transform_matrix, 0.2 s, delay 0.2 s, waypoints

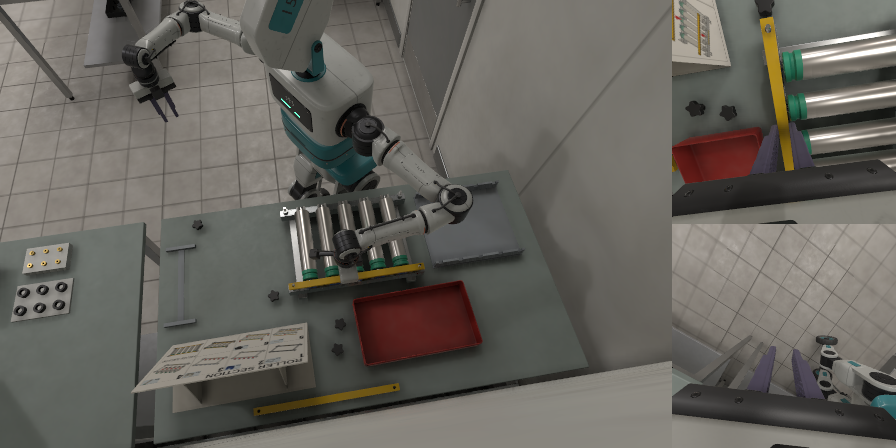R 419 -390 1018, -1 0 -100, -99 11 1, 30. L 315 455 944, 0 0 -100, -51 -86 0, 19. Base. Camera 579 741 2127, -27 -34 -90, -77 64 -1
right matrix: -0.107 -0.994 -0.007 0.419 -0.994 0.107 0.000 -0.390 0.001 0.007 -1.000 1.018; gripper: 0.030
left matrix: 0.858 -0.513 -0.001 0.315 -0.513 -0.858 0.003 0.455 -0.002 -0.002 -1.000 0.944; gripper: 0.019
base: 0.000 0.000 0.000

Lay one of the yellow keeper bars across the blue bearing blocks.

right matrix: -0.117 -0.993 -0.003 0.419 -0.993 0.117 -0.003 -0.390 0.004 0.003 -1.000 1.018
left matrix: 0.859 -0.513 -0.003 0.315 -0.513 -0.859 0.003 0.456 -0.004 -0.001 -1.000 0.944; gripper: 0.027
